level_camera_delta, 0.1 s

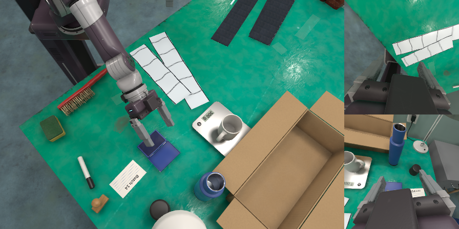R -35 659 230, 46 60 -65, -57 -36 -74, 94. L -7 637 801, 0 100 0, 0 0 -100, 94. Camera 908, 0 92 40, 100 0 0

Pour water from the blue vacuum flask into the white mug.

R503502482496506497500 L500500500
